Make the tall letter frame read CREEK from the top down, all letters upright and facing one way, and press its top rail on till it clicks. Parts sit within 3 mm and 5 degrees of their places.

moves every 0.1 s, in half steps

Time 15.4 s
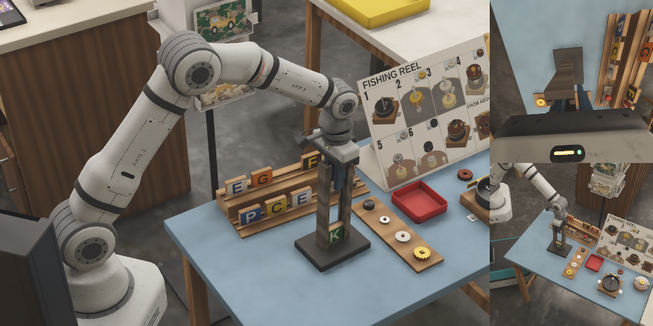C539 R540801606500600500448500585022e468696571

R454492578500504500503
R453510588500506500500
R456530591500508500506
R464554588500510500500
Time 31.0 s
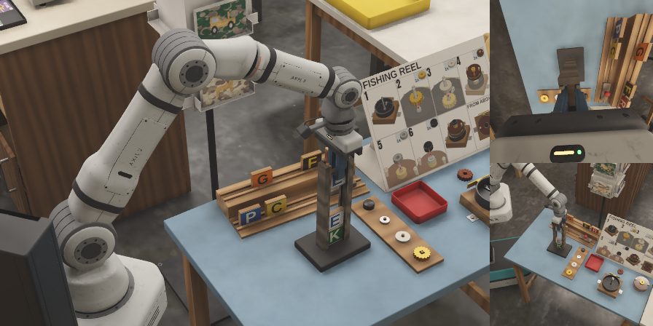C539 R542794603500600500447500585012e466694568

R499534498
R499530498
R500528500
R500524500500502500514
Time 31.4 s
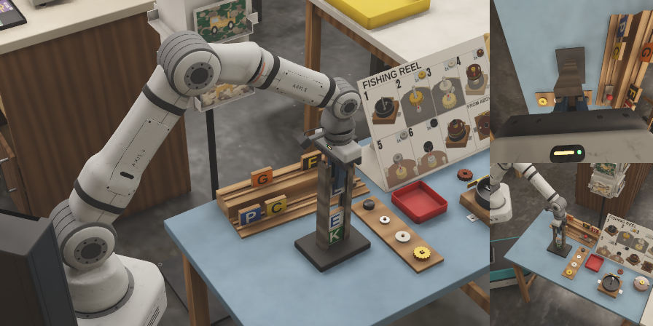C539 R542800603500600500447500585012e468696569

R500514500500500500510
R500504500500500500500
hold
hold
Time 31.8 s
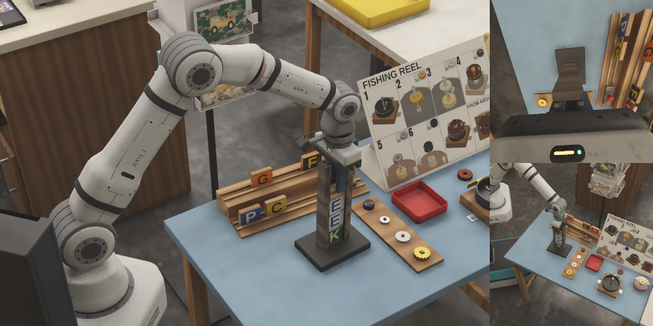C539 R542802603500600500448500585022e469697569

hold
R488494516
R477488538
R466484567
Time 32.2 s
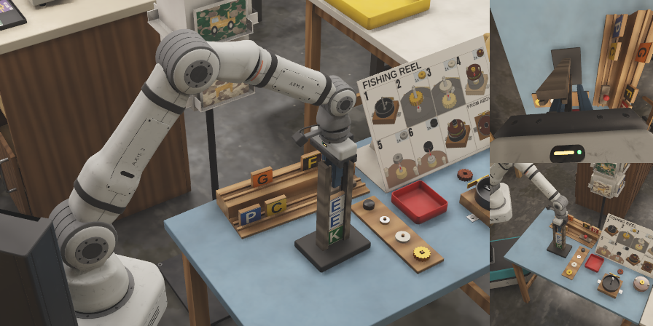C539 R539800608500600500448500585022e468696571

R464488588502502499505
R476500605501504497500
R496512612503506496500
R518526611503506496500
